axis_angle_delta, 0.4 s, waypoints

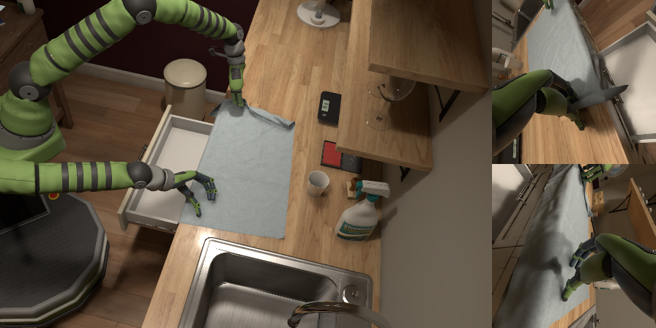R 561 549 927, 60 33 -73, -42 90 5, 52, tips 15 7 146, 23 74 144, 6 75 144. L 209 906 936, -9 35 -93, -84 48 26, 30, tips 15 -19 147, 23 -63 144, 6 -64 143. Camera 1200 160 2098, -48 40 -79, 54 84 10

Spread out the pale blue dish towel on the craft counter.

right position: 0.0 0.0 -0.2; rotation: -0.98 -0.16 0.13 0.3; gripper: 5.2; thumb: 0.0 0.0 0.0; index: 0.1 0.1 0.0; middle: 0.0 -0.1 0.0
left position: 6.1 6.5 0.2; rotation: 0.86 -0.46 0.22 10.8; gripper: 3.0; thumb: 0.0 0.1 0.0; index: 0.0 0.0 0.0; middle: 0.0 0.0 0.0
